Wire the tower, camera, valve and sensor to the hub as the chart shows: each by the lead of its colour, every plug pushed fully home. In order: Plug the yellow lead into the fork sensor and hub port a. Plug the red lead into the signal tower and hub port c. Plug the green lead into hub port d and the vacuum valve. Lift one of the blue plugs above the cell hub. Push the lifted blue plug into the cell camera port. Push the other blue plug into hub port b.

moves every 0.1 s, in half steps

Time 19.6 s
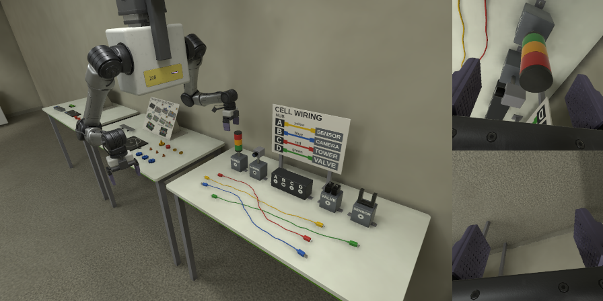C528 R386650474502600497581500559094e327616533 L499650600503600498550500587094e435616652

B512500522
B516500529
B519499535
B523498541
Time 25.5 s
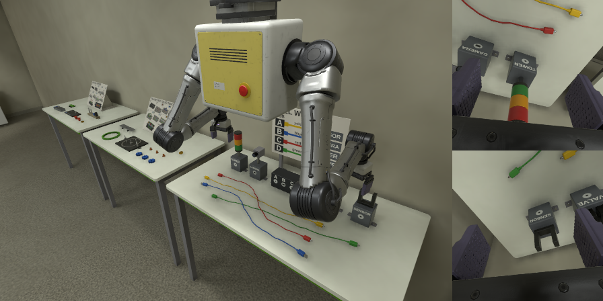C528 R608650444503600502444500583094e553614382 L486650560502600503415500553094e431616498

Re557468452
Re561466454
Re562466458
Re564464462
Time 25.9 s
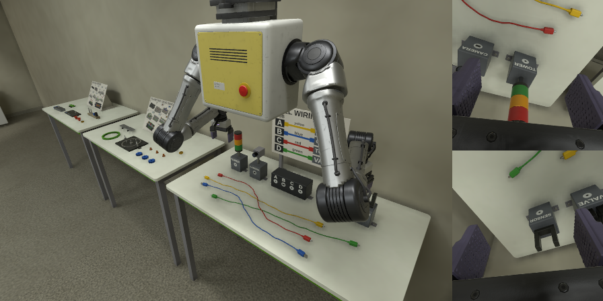C528 R608650444503600502444500583094e566607372 L486650560502600503415500553094e431616498

Re565462467
R500502500500502500460e559466475 L499502501500498500460
R497508503500506500460e536482488 L494508503500492500460
R493516510501510499460e507502504 L487518504503486500460
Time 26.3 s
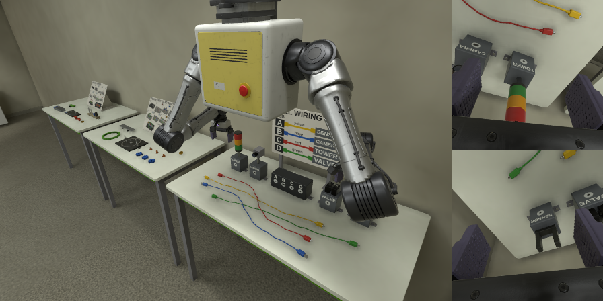C528 R608651445503600502446500584092e577600367 L485651561502600503413500549094e432616498

R488528517500518497500e480522519 L480530505504476502500
R485538519499526496460e461534528 L474538508504468502460
R482542522500530494460 L474542510506464500460
R481544523502532496464 L473542509506464500462
